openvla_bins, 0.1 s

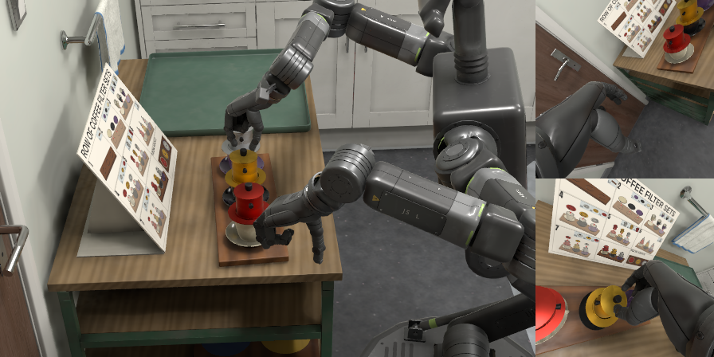R -54 -79 1776, -1 86 52, -91 -23 35, 16, tips 15 25 124, 15 69 126, 7 43 74, -10 40 66, -21 39 60. L 43 118 1368, 2 83 56, 87 26 -43, 80, tips 15 1 125, 24 -95 126, 6 -94 125, -10 -40 66, -21 -39 60. Base. Camera 1099, -2 -83 -56

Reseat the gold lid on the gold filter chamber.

128 130 130 128 127 130 44 128 128 128 128 128 128 128 128 128 128 128 128 128 128 128 128 128 128 128 128 128 215 128 128 128 128 128 128 128 128 128 128 128 128 128 128 128 128 128 128
